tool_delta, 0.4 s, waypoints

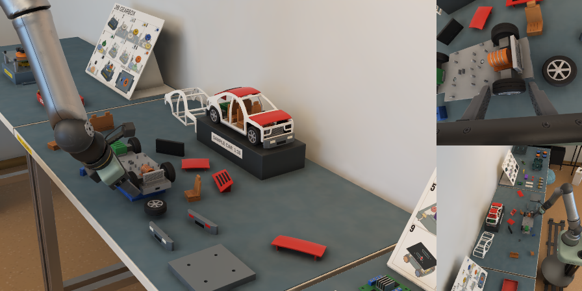R -205 609 1210, 36 75 55, 50 34 -79, 59. Base. Camera 671, 0 39 92, 100 0 0

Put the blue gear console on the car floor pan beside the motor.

R500500491500500500505 B500500500
